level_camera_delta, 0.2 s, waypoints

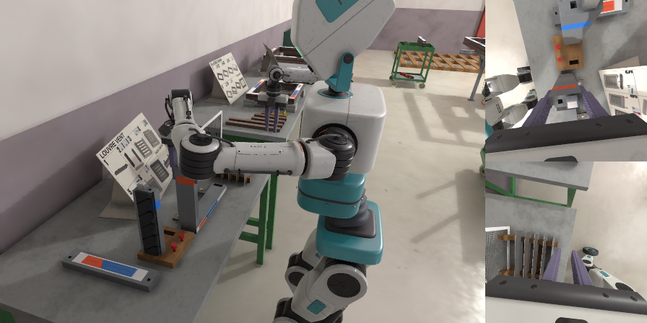R 144 587 1422, 0 100 0, 96 0 -29, 26. L -171 553 920, 0 100 0, -95 0 31, 66. Base. Camera 772, 1 47 88, 100 -2 0

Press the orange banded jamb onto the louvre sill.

R498500500500500500500 L498514499500500500490 B500500500
